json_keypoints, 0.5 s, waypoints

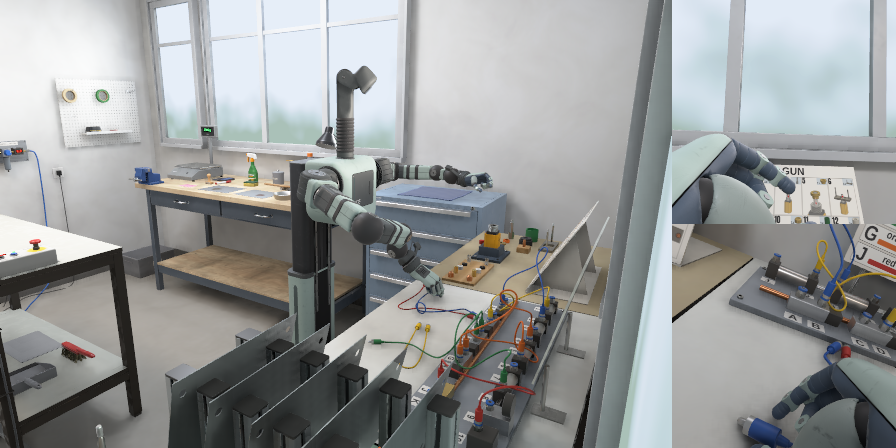R 429 -19 16, 13 43 -90, 96 -28 0, 14, tips 13 20 104, 13 58 105, 5 36 62, -8 34 56. L 448 384 316, 55 -72 -41, -82 -36 -45, 16, tips 13 -19 104, 13 -60 105, 5 -36 62, -8 -33 56. Base. Camera 983 -1405 632, -55 80 -25, 82 57 -1
{"right": {"points": [413.9, -70.6, 123.5, 412.6, -14.5, 16.1, 445.3, -24.0, 16.1], "thumb": [12.6, 20.5, 104.3], "index": [13.1, 57.9, 104.8], "middle": [5.2, 36.4, 62.1], "ring": [-8.3, 34.1, 55.8]}, "left": {"points": [382.2, 470.6, 365.2, 433.5, 377.1, 307.4, 463.1, 390.2, 323.7], "thumb": [12.8, -19.2, 104.2], "index": [13.0, -59.5, 105.3], "middle": [5.2, -36.4, 62.3], "ring": [-8.3, -33.4, 55.8]}, "base": [0.0, 0.0, 0.000]}

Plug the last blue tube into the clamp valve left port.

{"right": {"points": [406.6, -68.5, 123.1, 411.6, -14.1, 15.2, 440.6, -25.6, 15.2], "thumb": [12.6, 24.5, 104.3], "index": [12.1, 55.9, 104.8], "middle": [5.1, 36.5, 61.4], "ring": [-8.3, 34.2, 55.8]}, "left": {"points": [382.2, 470.1, 365.5, 433.4, 376.7, 307.5, 463.1, 389.8, 324.0], "thumb": [13.0, -19.2, 104.2], "index": [12.9, -59.6, 105.3], "middle": [5.2, -36.5, 61.9], "ring": [-8.3, -33.3, 55.8]}}
